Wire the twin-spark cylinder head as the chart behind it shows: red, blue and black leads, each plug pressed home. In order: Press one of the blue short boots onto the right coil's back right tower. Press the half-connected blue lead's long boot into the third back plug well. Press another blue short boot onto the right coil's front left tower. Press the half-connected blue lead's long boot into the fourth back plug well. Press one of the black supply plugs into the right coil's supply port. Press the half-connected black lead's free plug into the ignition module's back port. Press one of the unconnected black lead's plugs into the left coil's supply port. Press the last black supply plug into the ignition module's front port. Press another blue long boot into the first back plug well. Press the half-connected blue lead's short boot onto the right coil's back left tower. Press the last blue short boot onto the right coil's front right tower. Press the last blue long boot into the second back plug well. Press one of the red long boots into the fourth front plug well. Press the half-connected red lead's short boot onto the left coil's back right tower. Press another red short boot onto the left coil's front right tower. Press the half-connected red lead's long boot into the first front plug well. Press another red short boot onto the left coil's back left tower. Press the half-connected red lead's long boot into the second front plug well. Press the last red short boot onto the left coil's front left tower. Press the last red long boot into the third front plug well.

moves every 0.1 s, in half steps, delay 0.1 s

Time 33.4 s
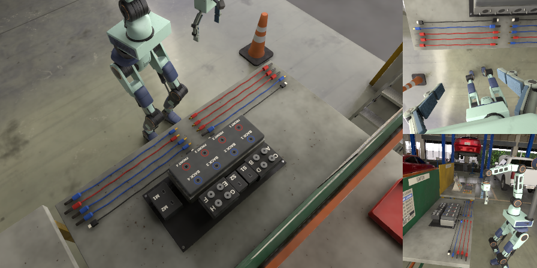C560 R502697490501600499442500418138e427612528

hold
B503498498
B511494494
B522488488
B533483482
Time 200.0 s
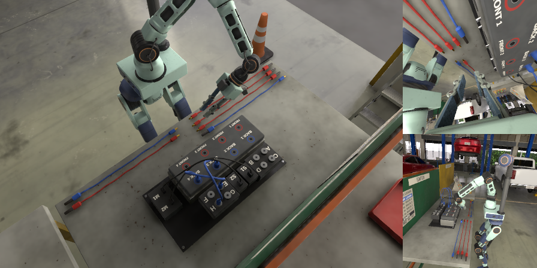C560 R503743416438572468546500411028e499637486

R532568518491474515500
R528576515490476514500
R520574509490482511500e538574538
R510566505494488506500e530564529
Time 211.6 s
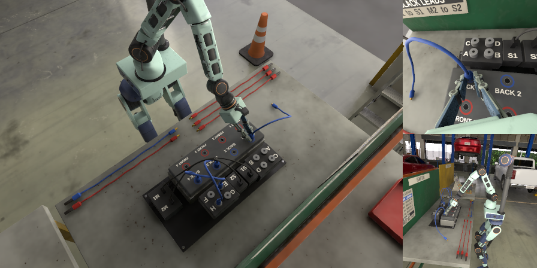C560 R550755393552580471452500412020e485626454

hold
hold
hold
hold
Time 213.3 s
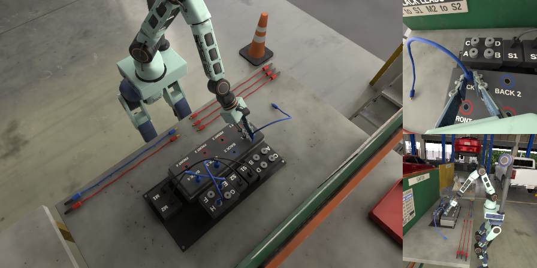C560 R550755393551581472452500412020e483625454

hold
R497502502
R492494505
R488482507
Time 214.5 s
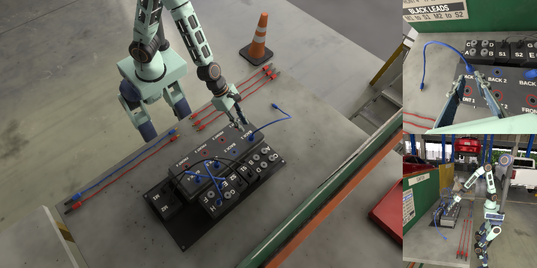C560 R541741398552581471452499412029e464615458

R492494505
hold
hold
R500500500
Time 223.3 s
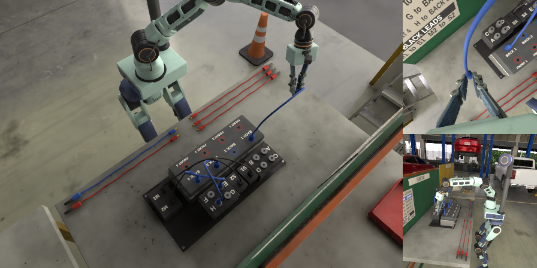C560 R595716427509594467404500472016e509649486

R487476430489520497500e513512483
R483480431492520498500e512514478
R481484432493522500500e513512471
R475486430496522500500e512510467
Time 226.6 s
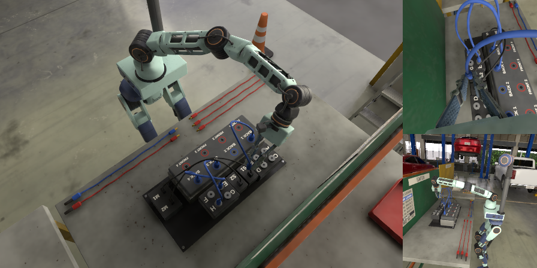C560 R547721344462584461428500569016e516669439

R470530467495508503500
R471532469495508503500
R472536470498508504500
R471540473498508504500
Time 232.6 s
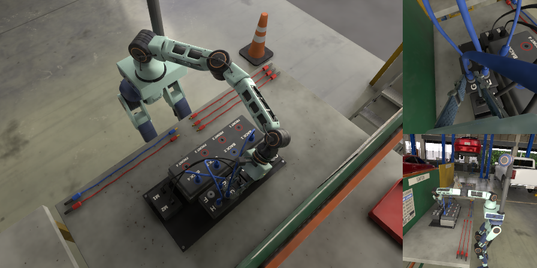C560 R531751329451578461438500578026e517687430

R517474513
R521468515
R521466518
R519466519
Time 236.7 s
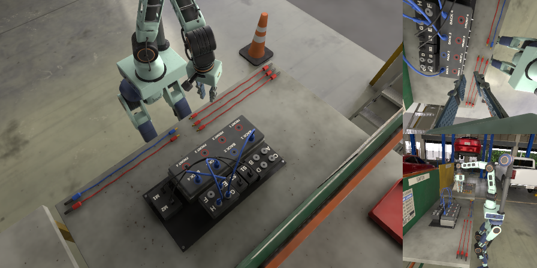C560 R507692400506599514408501538026e464614467

R438554525522516491500
R438556522521516489500
R442560520521516489500
R444562521520514490500
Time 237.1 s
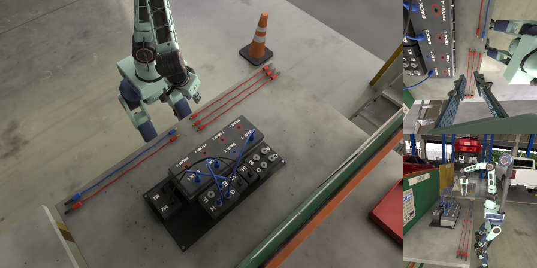C560 R493703406517594530413500549026e456613463

R447566521519514488500
R451566519518516487500
R453568515516516488500
R455570514517514489500
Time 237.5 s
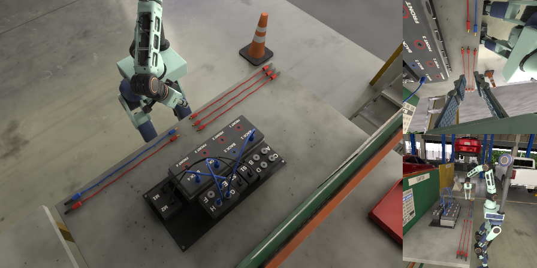C560 R481718411532585542420501560026e463615455

R455572511517512489500e551546407
R459576509514512489500e540554397
R461578510513512487500e523560394
R464578506511512488500e509568393
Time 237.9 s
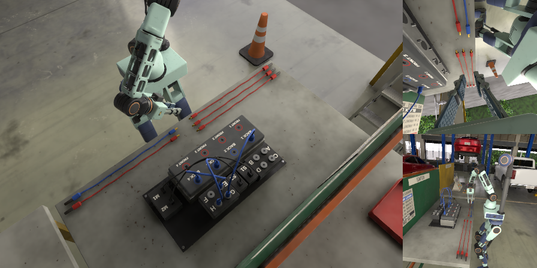C560 R471733413545575548427500568026e473625435

R467580504511510491500e498572395
R474582504509508492500e493576403
R479584504507508493500e488578413
R485576502504506495500e487572430
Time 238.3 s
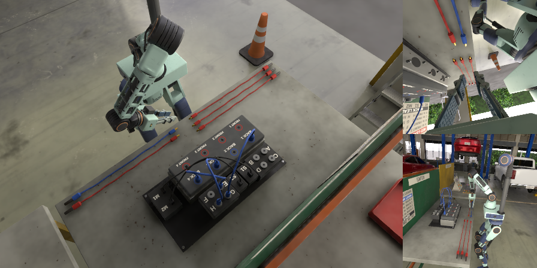C560 R465751415555566551432500574026e472642411

R488566500502504496500e489560448
R494558499
R499548498500502500500
R500534500
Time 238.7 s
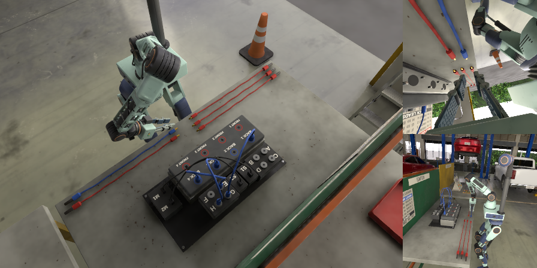C560 R462764415559562551435500576026e469656398

R498522501
R500512500
hold
hold
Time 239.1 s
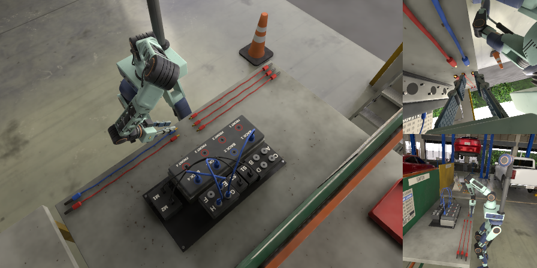C560 R462771415560562551435500576026e469660395

hold
R499506498
R499512498
R498520497500498500500
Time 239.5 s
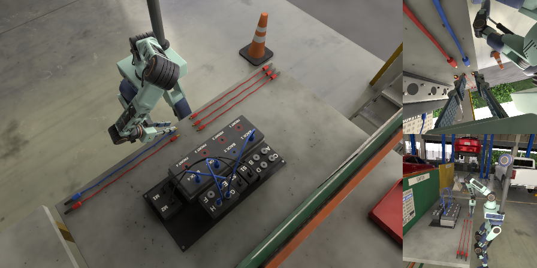C560 R462772415560562551435500576026e469661395

R496528498
R497530499
R500528500e503528489
R500526500
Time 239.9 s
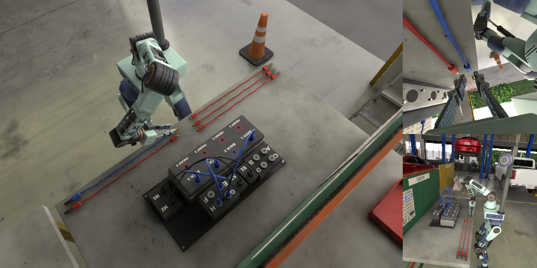C560 R462777414559562551434500575026e468665392

R502522499
R500516500
R500512500
R499508498
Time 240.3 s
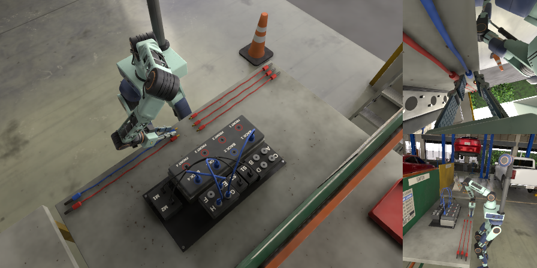C560 R462782414559562551434500575026e468670391

hold
R500500500
hold
R500500500500500500482
hold
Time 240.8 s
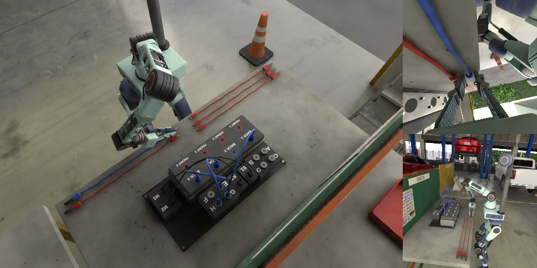C560 R462783414559562551434500575026e468670390

hold
hold
hold
hold
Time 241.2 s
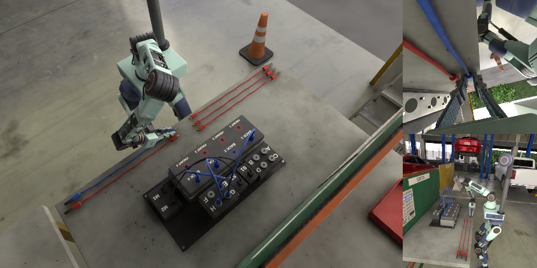C560 R462783414559562551434500575017e468671390

hold
hold
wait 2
R500488500
R500474500498500501500
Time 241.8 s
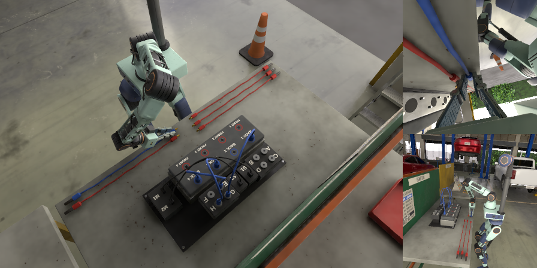C560 R462783414559562551434500575016e468671390

R500460500
R502450499498498504500
R501438494496494505500e523442540
R503428493494492506500e523434549
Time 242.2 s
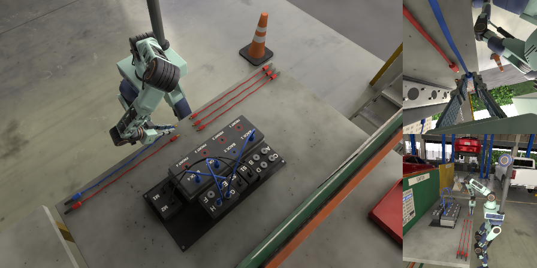C560 R462775414558564550434500575016e469662394

R503422489494490509500e520428558
R500422486494488509500e517430565
R500422477490484511500e516434570
R498426471487480510500e513440570
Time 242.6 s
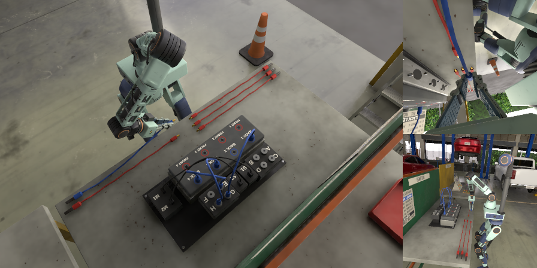C560 R462757411548572550428500569016e474646407

R500432467486478511500
R501438464484476512500
R499444461484474512500
R498452459483474511500
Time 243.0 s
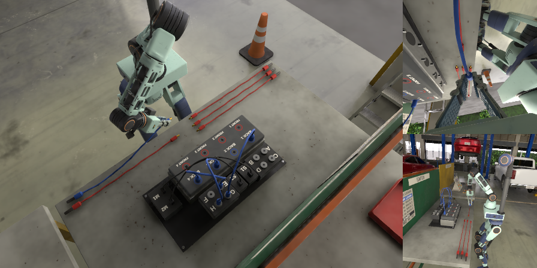C560 R461742404533581548417500556016e476634423

R498456459482472509500
R497462462482472509500
R496468463484474508500
R495470461483474506500e504490526
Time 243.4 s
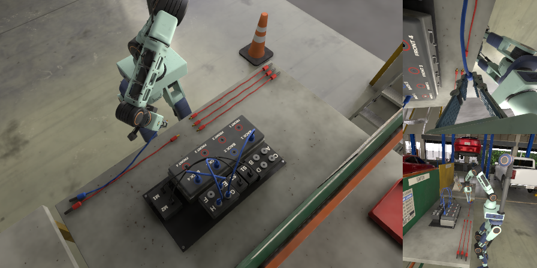C560 R460734396517589542407500538016e476628433

R495474461482472504500
R496476463482472504500
R495478461482472504500
R492480460483472503500
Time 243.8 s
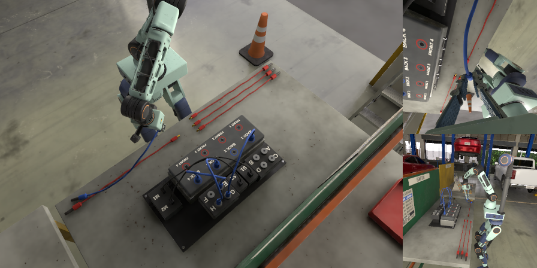C560 R458728387506595532402500518016e476626438

R493484459482470502500
R492488458481470500500
R491488459483472499500
R491488459483472499500
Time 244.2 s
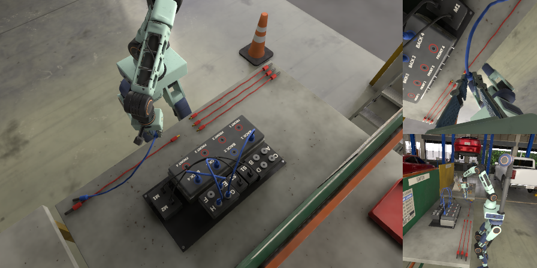C560 R456725379499598520400500495016e474623441

R491488459483470499500
R492488460483470496500
R491490459483470496500
R491494459483470496500
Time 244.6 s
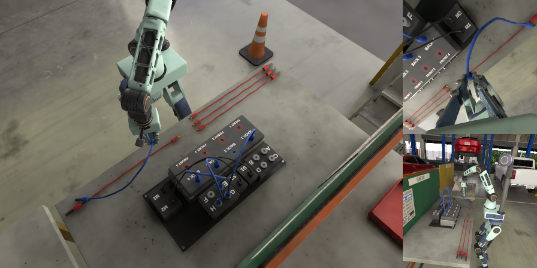C560 R453723371498600509403500476016e470621442

R493494459485472495500
R495494458486470492500
R494494457486470492500
R495496458486470492500e486500490
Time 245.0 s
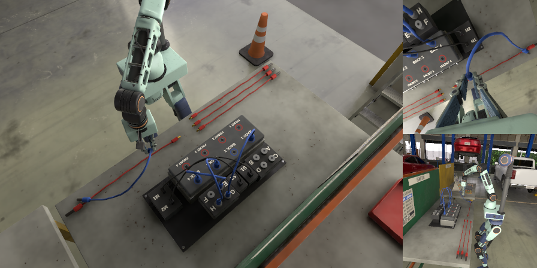C560 R451722361501600498411500455016e466620440

R500498458486470492500
R502498454486470490500
R502500454488470489500
R501502457489470490500
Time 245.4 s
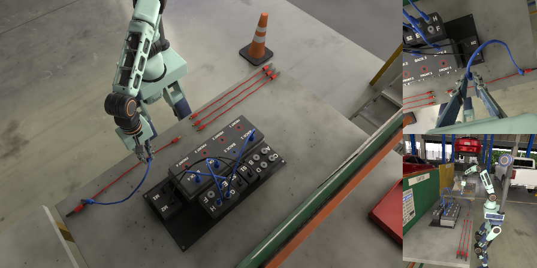C560 R450722350510599489425500433016e463621437

R501502457489470490500
R504502457488470489500
R504504457490470487500
R507504455491470489500
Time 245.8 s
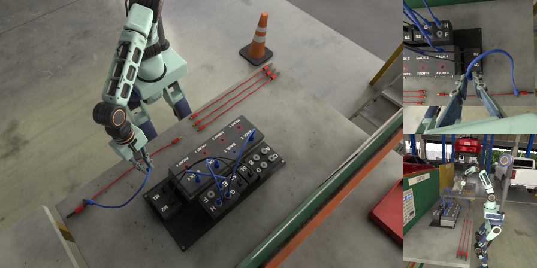C560 R450723340521597485442500418016e459623429

R511504453493470488500
R513506457494470487500
R514506458494470487500
R517508459494470487500
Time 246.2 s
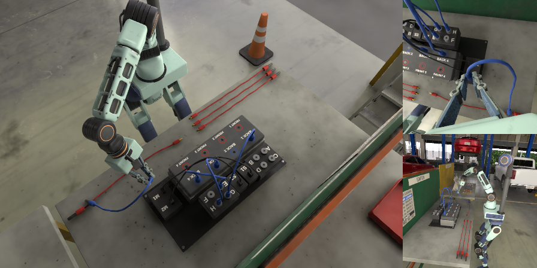C560 R452724330533594487463501407016e455629419

R522510460494470487500
R526512462496470486500
R530514465497468488500e489548448
R533514465497470488500
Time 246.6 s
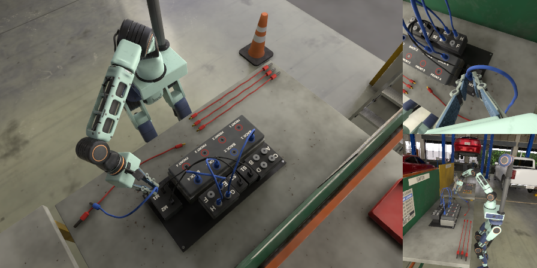C560 R457727321544590494486500401016e451637407

R538516469499470487500
R540518473499470487500
R546520479500468488500
R553520486500468488500
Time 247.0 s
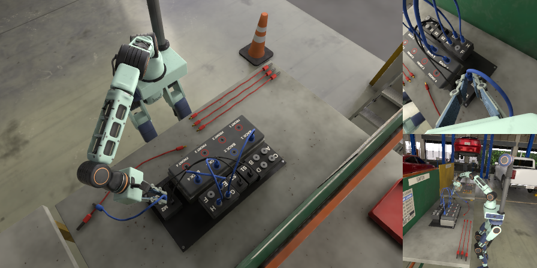C560 R466731314552585505510500400016e448650396

R560524498500470488500
R561524504501472490500
R540514503501484494500
R514504500
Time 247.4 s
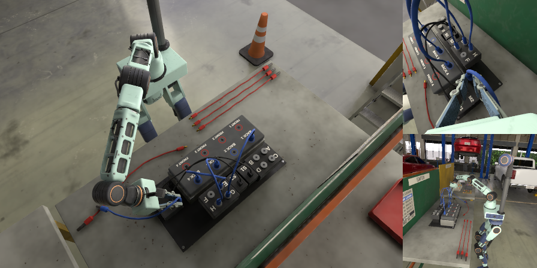C560 R478736313555581518531500405016e447664388

R501498502
hold
hold
hold
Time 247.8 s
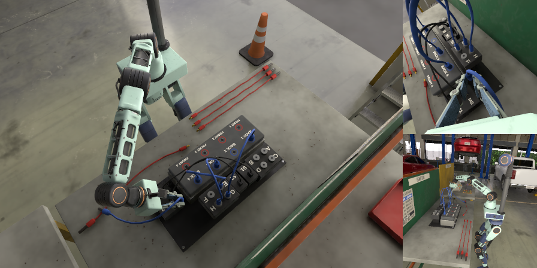C560 R479736313556581518531499405016e447665387

hold
hold
R500500500500498500500
hold
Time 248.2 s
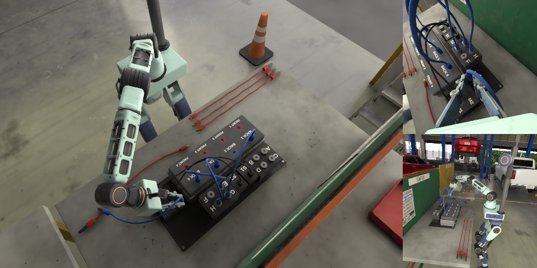C560 R479736313556581518532499405016e448665387

R509502504500496500500
R520506506499494498500
R532510510501492497500
R539512513501490497500
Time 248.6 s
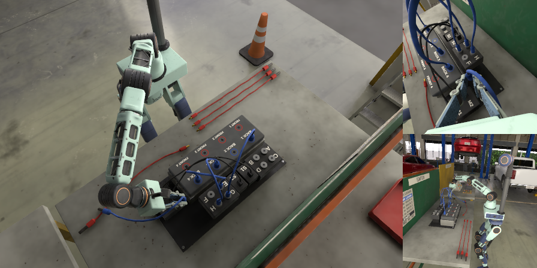C560 R482737314556580520535499406016e448666387

R543514516501488497500
R544514517501490497500
R544512517501490497500
R543512520502490499500
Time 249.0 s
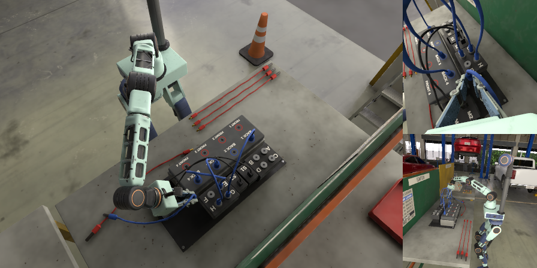C560 R491740317556579525542499409016e452668387

R540514520502490499500
R540514520501492497500
R538512519499494498500e528500506
R532510518500494500500e526500507
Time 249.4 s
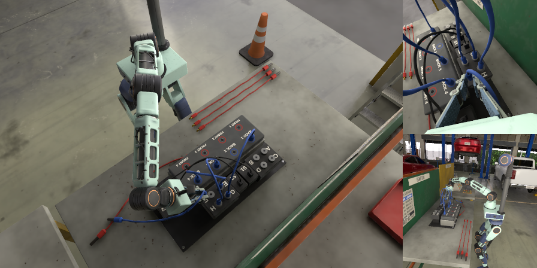C560 R501743321555578530548499412016e456670387

R526506515
R519506512500496500500
R513504509
R510504505500498500500
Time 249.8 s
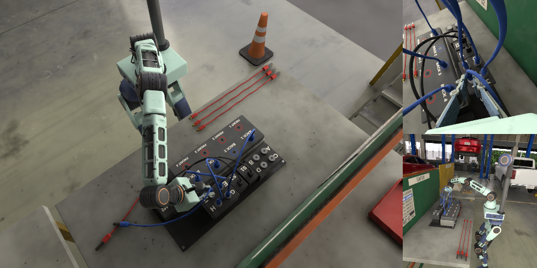C560 R505744324554578531551499414016e461669388

hold
hold
hold
hold
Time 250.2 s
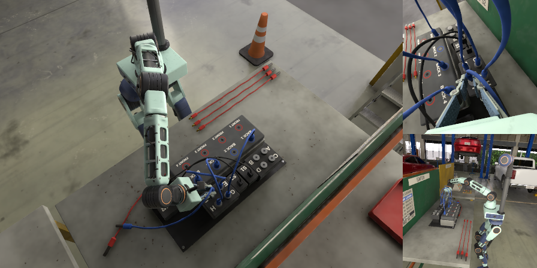C560 R507745325554578532552499414016e461669388

hold
hold
hold
R497504499
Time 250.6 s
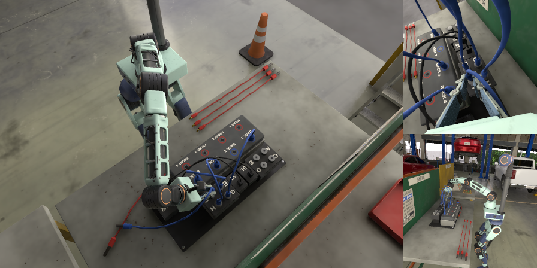C560 R507745324554578532551499414016e461669388

R497506499
R497508499
R500506500
R500506500
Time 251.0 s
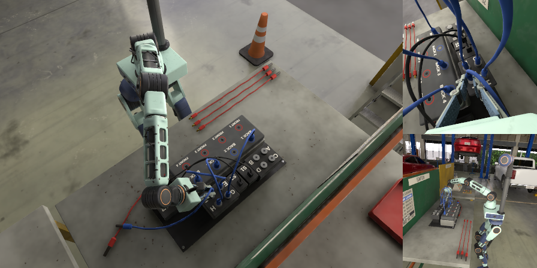C560 R506746324554578532551499414016e461670388

R500508500
R499510498
R499510498
R500510500
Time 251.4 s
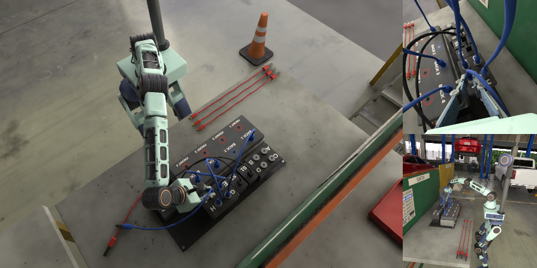C560 R506748324554578532551499414016e461671388

R498508501
R500510500
R500514500500500500500
R499516503
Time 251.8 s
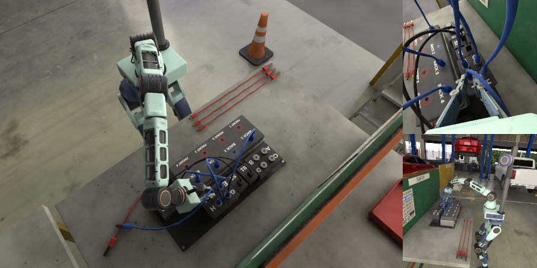C560 R506749324554578532551499414016e461671387

R499514503
R499514503
R498518501
R500520500
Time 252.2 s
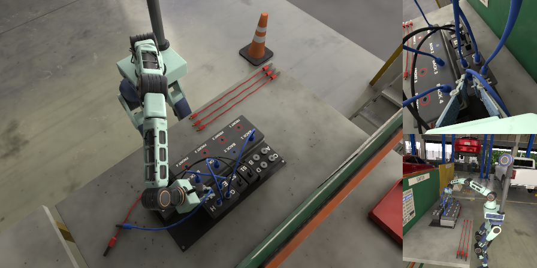C560 R506750324555577531551498414016e461671387

R500522500
R501526502
R499526503
R499524503
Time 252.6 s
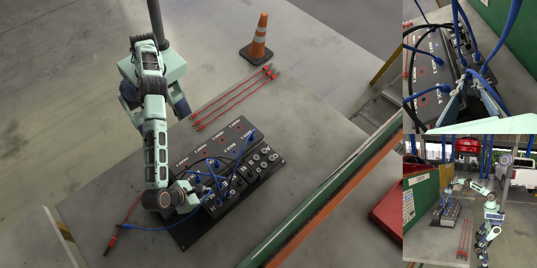C560 R506752324555577531551498414016e460673387

R501528502
R501534502
R502504496500500500500
R502504499501500502500
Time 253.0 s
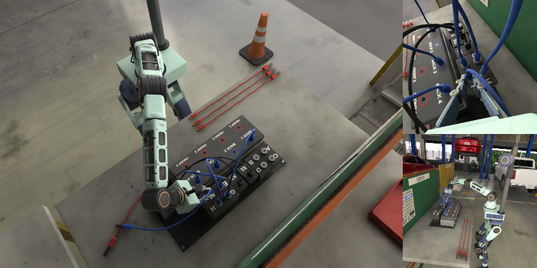C560 R506752324556577531551498414016e460673387

R500504500499500503500
hold
hold
R500504500
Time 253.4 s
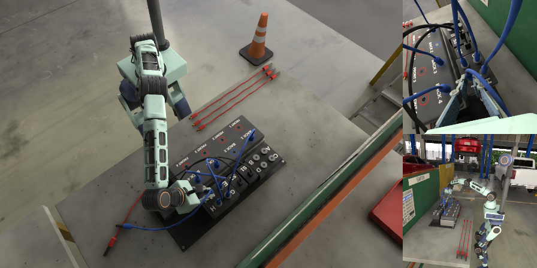C560 R506752324555577532551498414016e460672387

hold
R501502502
R501500502499500503500
R501498502
R501496502
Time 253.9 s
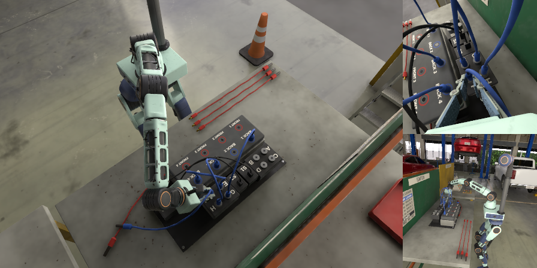C560 R506751324554578531551498414016e461671387

hold
hold
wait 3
R500500500502500499514
R500502500502500499512
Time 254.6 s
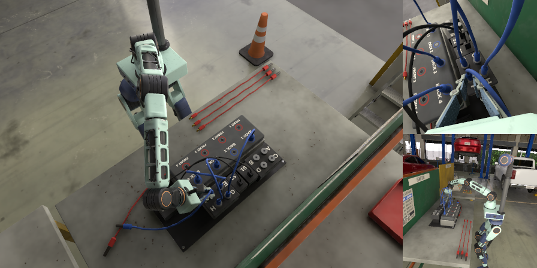C560 R506751324554578531551499414016e461671388

hold
hold
R493492497
R486482492
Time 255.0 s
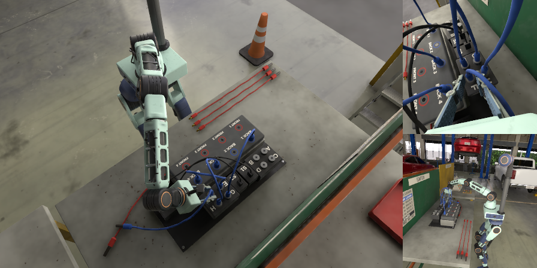C560 R506752324554578532551499414030e461672387

R476472489498502501500
R472468485498504504500
R468466482498506504500
R465466482498508504500
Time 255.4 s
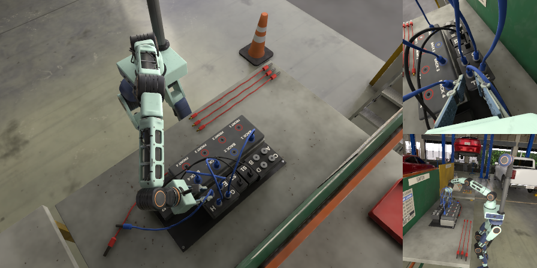C560 R502746322554579530550499413028e458670387

R462466484495512508500
R463468486495514510500
R459470488495514510500
R454472486494516513500
